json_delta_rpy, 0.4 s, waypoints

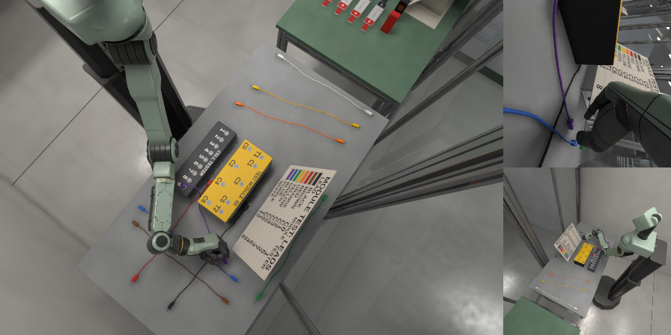R 650 -329 48, 77 -17 -62, 24 97 4, 15, tips 20 32 148, 20 80 150, 8 52 89, -13 48 80. Base. Camera 682 -191 1289, -14 17 -98, 76 65 0

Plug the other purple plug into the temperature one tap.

{"arm": {"position": {"x": 2.7, "y": 0.2, "z": -35.6}, "rotation": {"roll": 0.2, "pitch": 1.1, "yaw": 0.8}, "thumb": {"thumb_x": -0.8, "thumb_y": -0.2, "thumb_z": 0.0}, "index": {"index_x": -0.4, "index_y": 0.2, "index_z": -0.1}, "middle": {"middle_x": -0.1, "middle_y": -0.3, "middle_z": 0.3}, "ring": {"ring_x": 0.0, "ring_y": 0.0, "ring_z": 0.1}}, "base": {"forward": 0.1, "left": 0.0, "turn_left": 0.0}}
